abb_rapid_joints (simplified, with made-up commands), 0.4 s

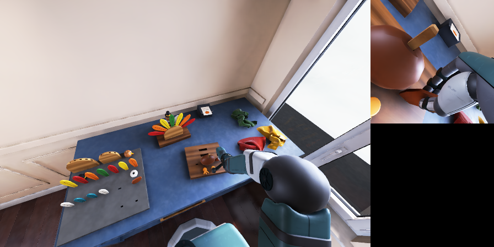R joints -64 45 115 -23 -18, 302 498 86, 22 3 -97, 21 97 8, 8, tips 15 36 125, 21 58 126, 4 60 125. Torso joints 667. Base. Head 70 50. Camera -34 246 855, 22 60 -77, 94 -34 0
MoveAbsJ [-63.6,45.0,115.2,-23.1,-17.9], v10, fine, tool0;
g_MoveTo 7.8;
Set_thumb [15.0,35.8,124.9];
Set_index [21.3,57.6,125.7];
Set_middle [3.8,59.7,125.1];
Set_torso [667.3];
Set_base [0.0,0.0,0.0];
Set_head [70.0,50.1];

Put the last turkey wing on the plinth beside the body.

MoveAbsJ [-63.6,44.5,115.3,-22.8,-17.9], v10, fine, tool0;
g_MoveTo 22.8;
Set_thumb [15.1,27.5,124.6];
Set_index [21.4,65.3,125.6];
Set_middle [3.8,66.6,125.1];
Set_base [0.3,0.0,0.0];
